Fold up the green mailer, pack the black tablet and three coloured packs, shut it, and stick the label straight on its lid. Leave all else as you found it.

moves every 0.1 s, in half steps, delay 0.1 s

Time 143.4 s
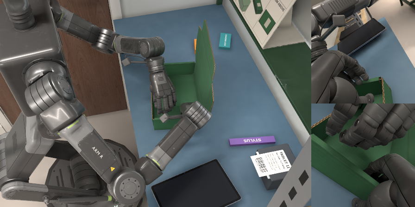C552 R518755425499600499493501600028t515526625i521568626m504569625r488569622l473571609e469717350 L493734432496598480466517592024t515473624i521434625m503434625r488433621l473431609e439724515

R493388498 L484462602e486474591
R491398498 L481480613e473474599
R494434500 L484490616
L486490614
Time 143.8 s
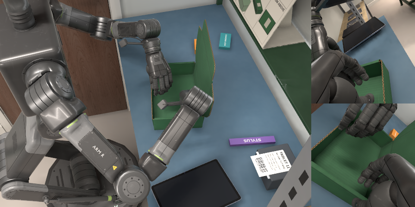C552 R518734424499600499493501600028t515525625i521568626m504569625r488569622l473571609e473711348 L490728452497598480466518592024t515473624i521434625m503434625r488433621l473431609e436720530

R498498499 L487492611
L489494605
R498498501 L492498569
hold
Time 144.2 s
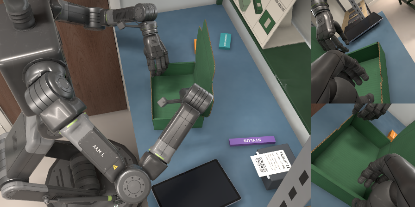C552 R518733424499600499493501600028t515525625i521568626m504569625r488569622l473571609e474710348 L488727474497598480466518592024t515473624i521434625m503434625r488433621l473431609e426717544

L499498502
hold
hold
hold
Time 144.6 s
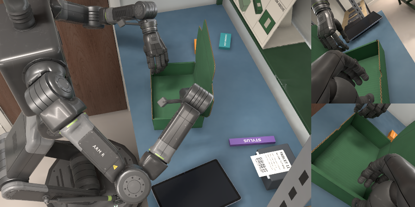C552 R518733424499600499493501600028t515525625i521568626m504569625r488569622l473571609e474710348 L488727475496598480466517592024t515473624i521434625m503434625r488433621l473431609e425717546

R463488500 L493496533502484499500
R429478499 L487492566504468499500
R408472498 L482490584504460499500
R413474499 L481490582504460499500
